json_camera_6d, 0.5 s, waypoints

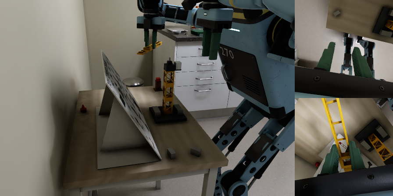R 13 -230 996, -2 92 40, 93 16 -33, 21. L 177 -126 645, 0 92 39, -21 -38 90, 35. Base. Camera 456, 1 -92 -40
{"right": {"position": [0.013, -0.230, 0.996], "rotation": [0.363, -0.363, 0.858, 0.932, 0.159, -0.327], "gripper": 0.021}, "left": {"position": [0.177, -0.126, 0.645], "rotation": [-0.977, 0.081, -0.196, -0.212, -0.383, 0.899], "gripper": 0.035}, "base": [0.000, 0.000, 0.000]}

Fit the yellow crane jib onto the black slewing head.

{"right": {"position": [0.076, -0.214, 0.879], "rotation": [-0.128, -0.391, 0.912, 0.992, -0.044, 0.121], "gripper": 0.000}, "left": {"position": [0.177, -0.125, 0.646], "rotation": [-0.977, 0.082, -0.196, -0.212, -0.384, 0.899], "gripper": 0.035}, "base": [0.000, 0.000, 0.000]}
